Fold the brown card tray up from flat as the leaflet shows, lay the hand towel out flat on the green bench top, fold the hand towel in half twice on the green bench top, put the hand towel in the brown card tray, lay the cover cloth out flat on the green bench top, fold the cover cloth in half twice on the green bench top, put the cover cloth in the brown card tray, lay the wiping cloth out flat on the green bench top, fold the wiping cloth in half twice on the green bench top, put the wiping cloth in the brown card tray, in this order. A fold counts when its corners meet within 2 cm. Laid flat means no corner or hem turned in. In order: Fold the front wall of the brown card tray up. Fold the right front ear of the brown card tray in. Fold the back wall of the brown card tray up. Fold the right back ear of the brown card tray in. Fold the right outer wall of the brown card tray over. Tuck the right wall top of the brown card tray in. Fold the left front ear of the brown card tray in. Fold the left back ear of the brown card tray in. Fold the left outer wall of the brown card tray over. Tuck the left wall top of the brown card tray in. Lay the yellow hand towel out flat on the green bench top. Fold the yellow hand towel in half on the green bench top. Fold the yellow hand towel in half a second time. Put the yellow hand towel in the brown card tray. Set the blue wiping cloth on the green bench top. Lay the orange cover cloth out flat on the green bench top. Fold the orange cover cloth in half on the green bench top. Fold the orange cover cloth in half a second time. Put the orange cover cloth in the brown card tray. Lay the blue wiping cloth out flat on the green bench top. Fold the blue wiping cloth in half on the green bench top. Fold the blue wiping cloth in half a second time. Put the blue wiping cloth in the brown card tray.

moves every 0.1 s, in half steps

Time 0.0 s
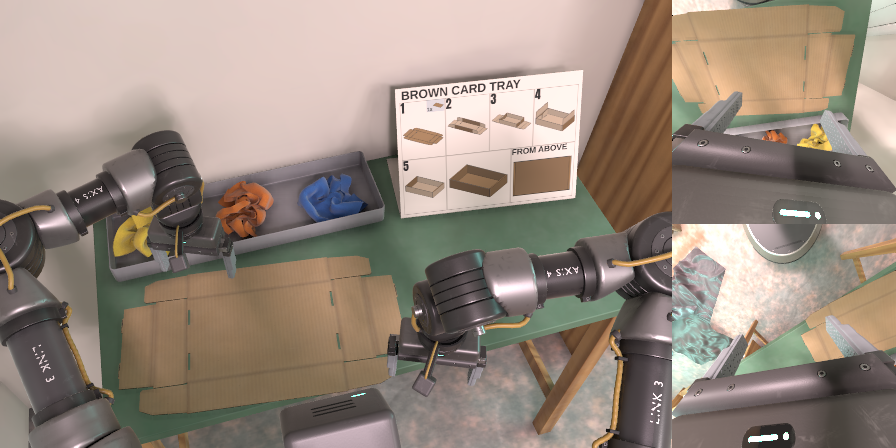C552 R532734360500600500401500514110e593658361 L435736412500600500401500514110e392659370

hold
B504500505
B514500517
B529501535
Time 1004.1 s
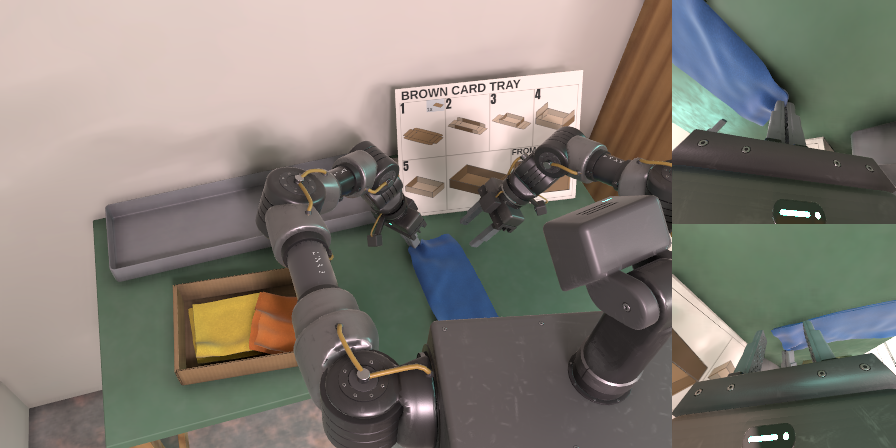C552 R568791471446584489525504403052e641711430 L538794467539592502434526570002e477703421

R485490502501498472493 L498504499511520502500
R483494504502500467500 L497504500513522503500
R480496504503500463497 L496504499513524503500
R480502501504498461500 L498504499513524503500
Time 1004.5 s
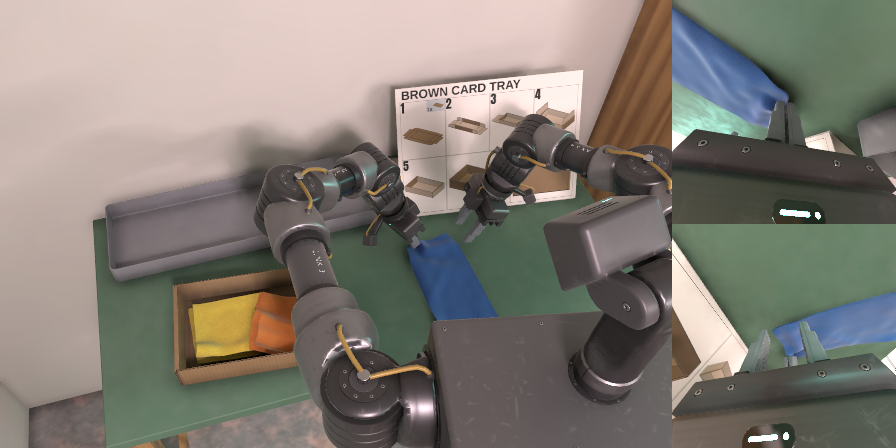C552 R565790471466594491525499403042e626704431 L538794466538593504446519582002e477701421

R480506499505498464500 L498504499511524502500
R482512500505498467500 L497504500511522502500
R484516500505500467497 L497504500511520502500
R486516501504500471500e380518452 L499504502509516502500
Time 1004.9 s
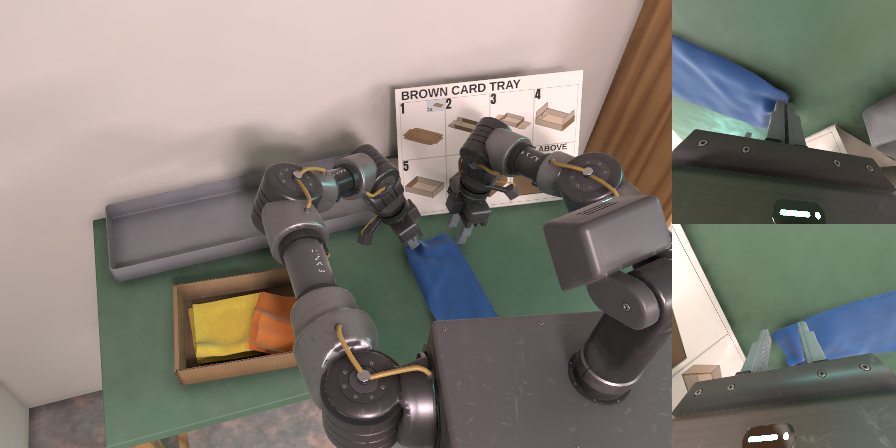C552 R562792471486599493526497403039e602703426 L538794466537593505457513589002e476700420

R483514501504500477500 L500504500507514501500
R486510504504500483500e444508470 L500504500506512502500
R492510501505500485500e474492488 L500504500504510501500
hold
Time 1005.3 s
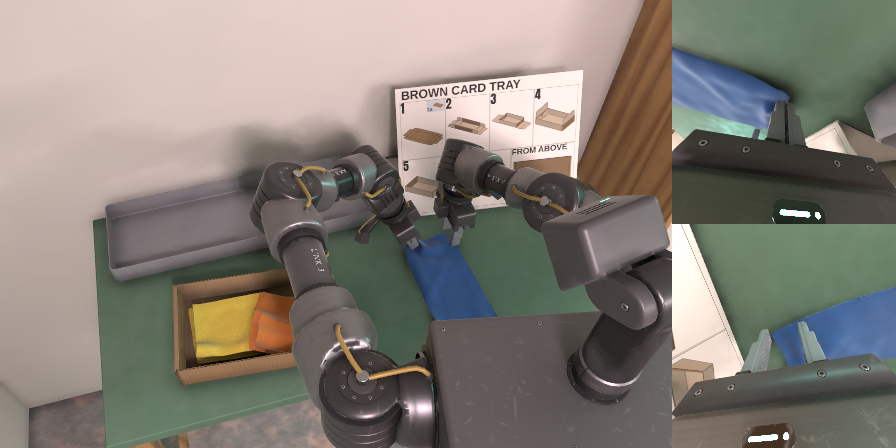C552 R559794471501600496525496403039e589704419 L538794466537593506465508593002e476699421

R501506498 L500504500502502501500
R499502502500500500500
hold
R500500500
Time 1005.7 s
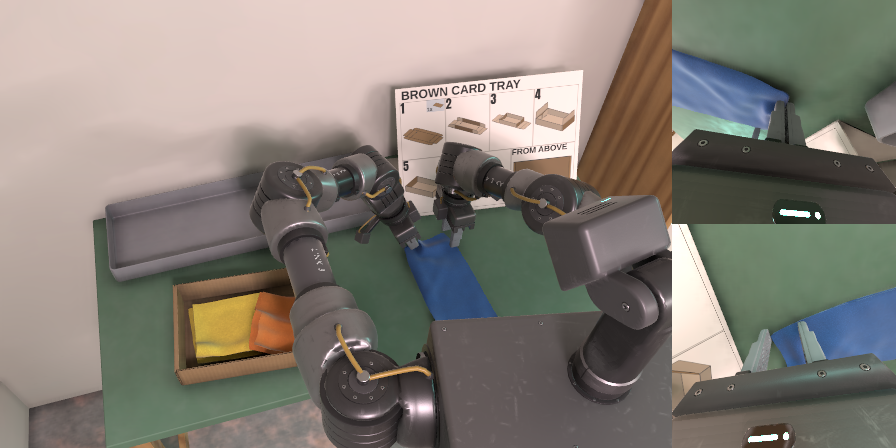C552 R559795471501600496525496403039e588704419 L538794466537593506466508594002e476699421

R504500501 L504504501 B500500501
R509500502 L509504502 B500500504
R511500502500502500500 L511504502500502500500 B500500509
R513500501 L513504503 B500500514
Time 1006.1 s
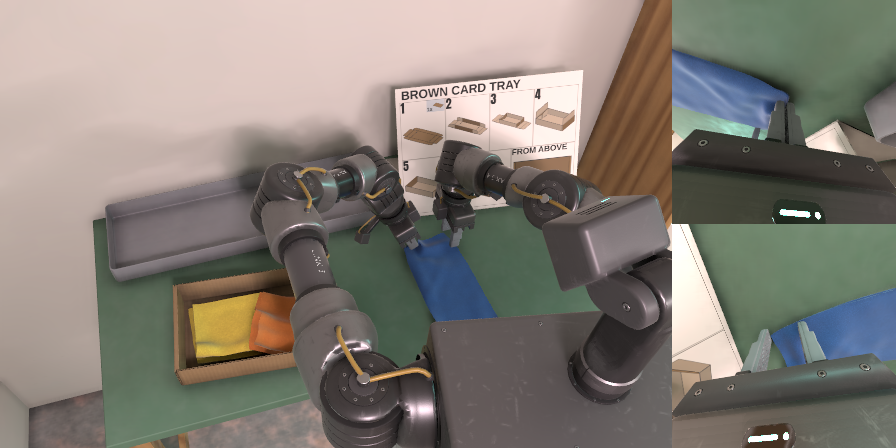C552 R559795471501600496526496404039e588703420 L537794466537593506465508593002e476699420

R516500503498504499500e518488513 L513504503500504500500 B500500518
R520500501498504499500 L520504504499504502500 B500500521
R527500502500506500500 L527504505499504502500e533498510 B500500522
R534500503500506500500 L533502508499506502500 B500500521
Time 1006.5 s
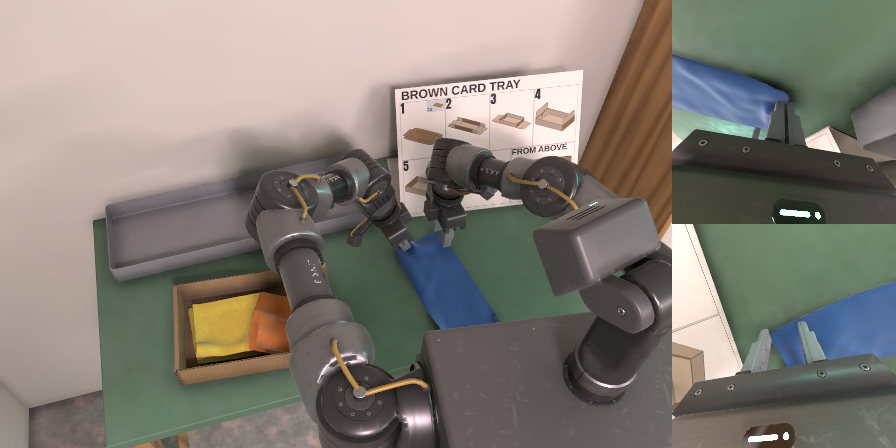C552 R554794471501600496528496404039e588700425 L533794465537593507462508592002e475700416

R541500504500506500500 L537502509500508500500 B500500519
R540502503500506500500 L540504509500508500500 B500500517
R536498505500508500500 L536504507500506500500 B500500513
R531500503500506500500 L533502508500506500500 B500500509
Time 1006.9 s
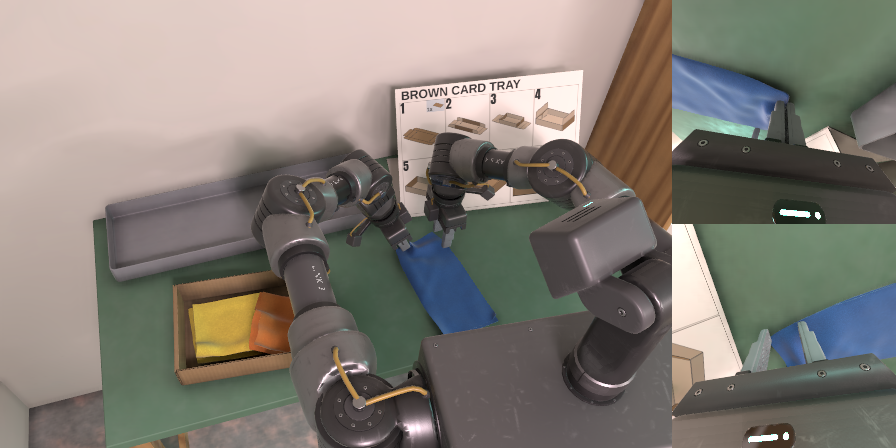C552 R555795471502600496528496404039e591697430 L533794465537593507463508593002e477700414

R529500504500506500500 L530502505
R526500501 L527504505500504500500
R520500501500504500500 L523504504500504500500
R514500502 L516502503
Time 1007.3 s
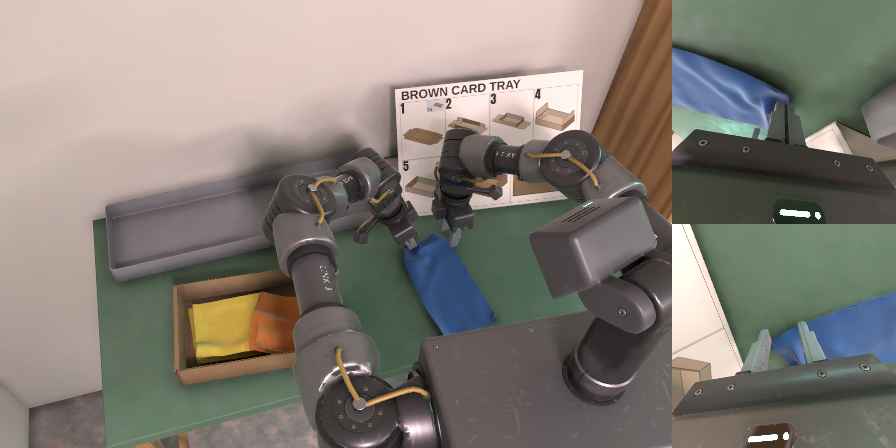C552 R559795471501600496526496403039e596696433 L537794466537593506465508593002e481700414

hold
hold
hold
R493500502500496500500 L500500500501500496500
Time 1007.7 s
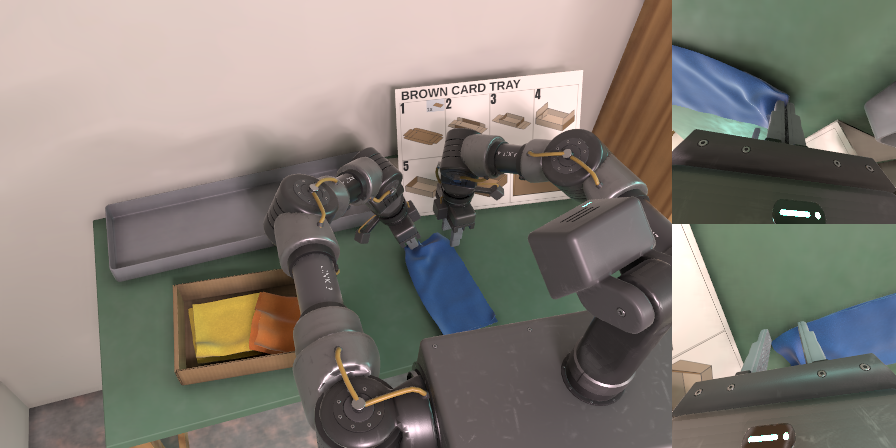C552 R559795471501600496526496403039e597696433 L538794466537593506466508594002e482700414

R489500504500492500500 L499500502502500491500
R483500504500490500500 L497500500504500490500
R482500503500490500504e478516489 L497500500503500487500
R482500503500490500500 L499502502503500487500
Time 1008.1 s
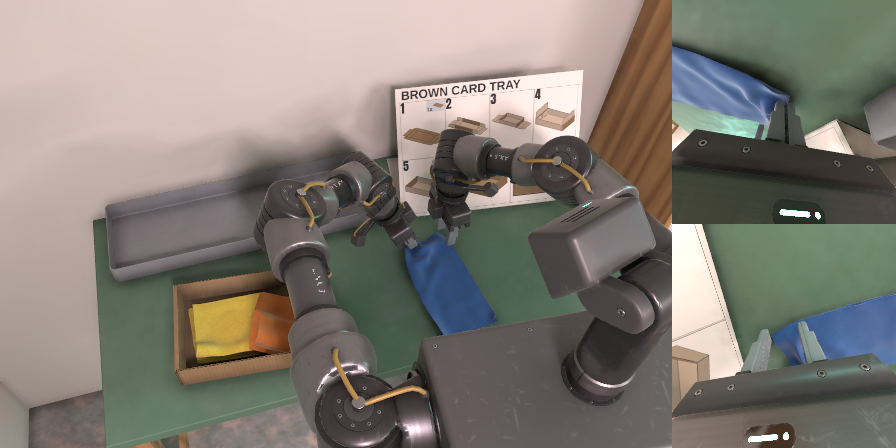C552 R556795472502600496532496405039e593697432 L537794466544589508466508594002e478702413

R486500504500492500500 L499502502504500490500
R492498503500494500497 L500502500502500494500
hold
hold
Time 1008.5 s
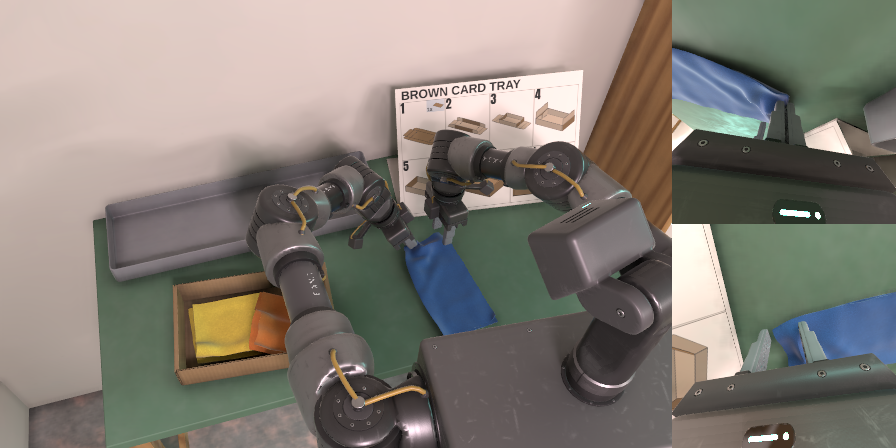C552 R554794473502600496535496407040e590699430 L537794466548587509467508594002e475704412

hold
hold
hold
R496506502
R493512502
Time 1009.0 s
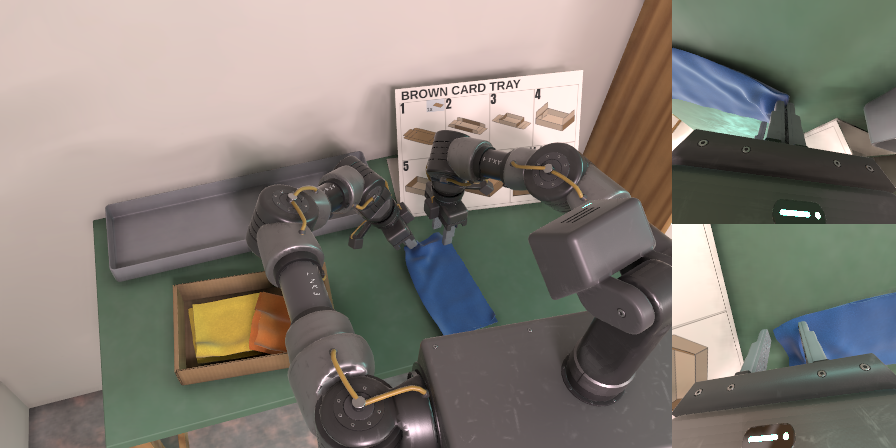C552 R554795473502600496535496407040e589699430 L537794466548587509467508594002e475704412

R493514502
R496512502
R500510503
R499510502
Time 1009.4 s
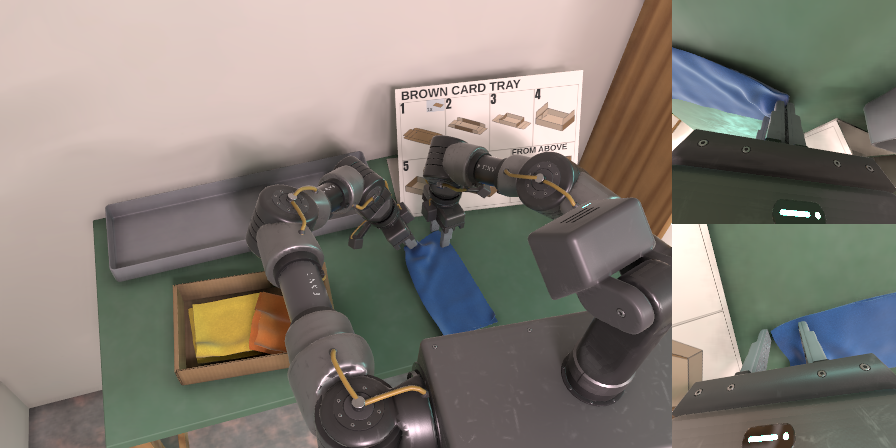C552 R553797473502600496535496407040e587702428 L537794466548587509467508594002e475704412

R502508501
R500506500500500500495
R501506498
R503506497500500500490
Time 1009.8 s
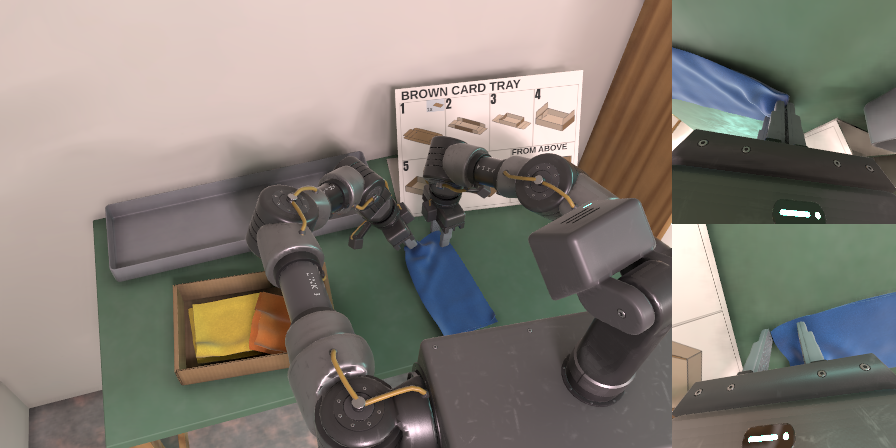C552 R553797473502600496535495407030e587703428 L537794466548587509467508594002e475704412

R504506495
R504506495500500500494
R504506493
R504508493498500499496
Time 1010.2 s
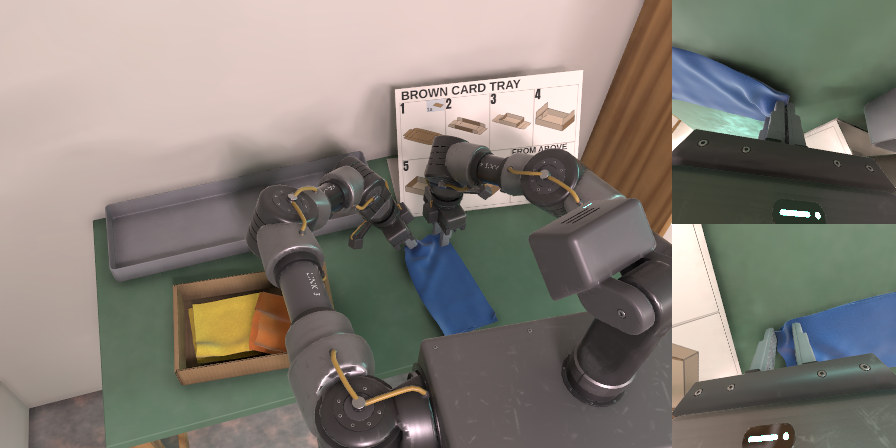C552 R554797472502600496535496407024e588702429 L537794466548587509467508594002e475704412

R504508493
R504508493500500500494
R505508491
R505508494500500500495
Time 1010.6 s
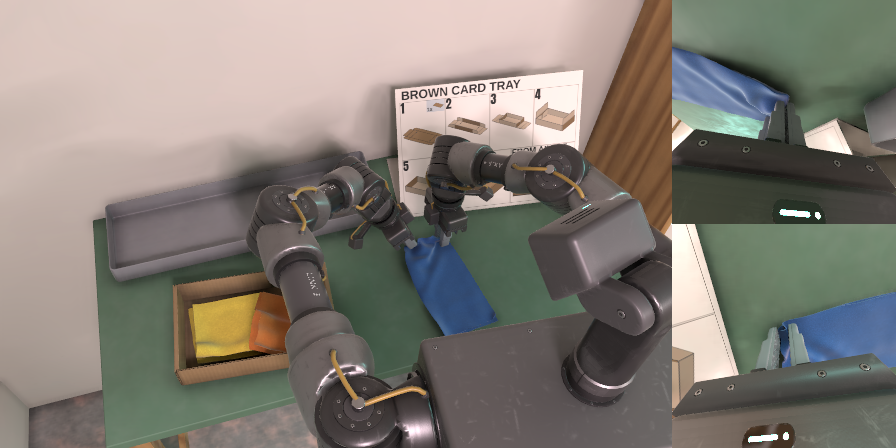C552 R554797470502600496535496407011e590700430 L537794466548587509467508594002e475704412

R504508493
R504508493498500499494e503510500
R505508491498500499494
R505506491
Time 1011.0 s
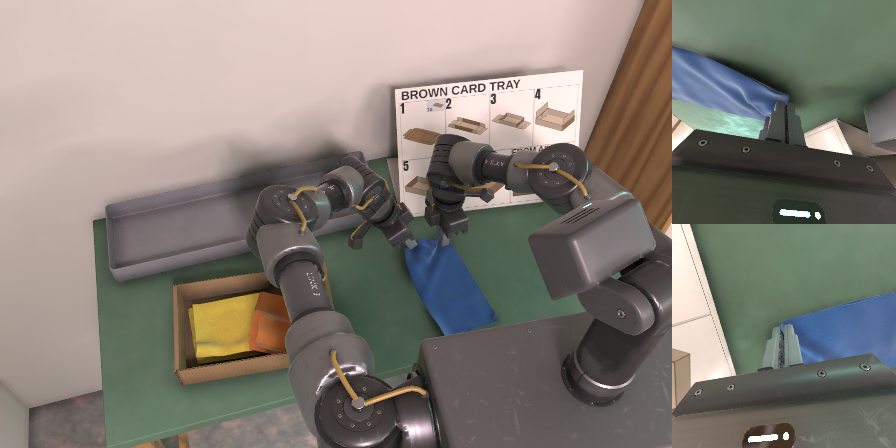C552 R555797469502600496535495407004e591701431 L537794466548587509467508594002e475704412

hold
hold
hold
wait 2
R503498497500500503500 L500496497499500502500
